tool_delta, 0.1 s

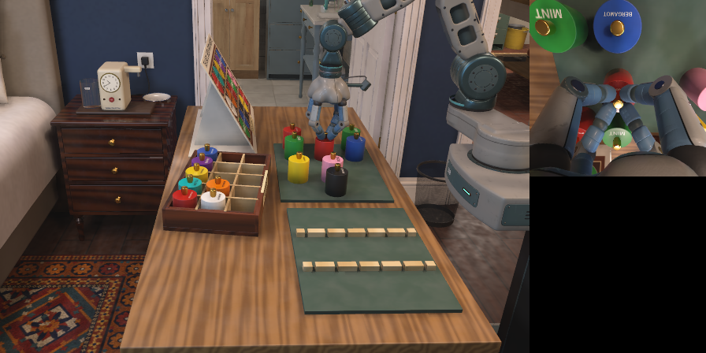R 178 502 1341, 0 100 0, -68 0 -73, 14, tips 0 -16 155, 17 0 154, 0 17 154, -16 0 155. Base. Camera 585, 1 43 90, 100 -2 0

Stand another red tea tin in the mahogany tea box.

R500500500500500500486t500502499i495500498m500495498r505500498 B500500500
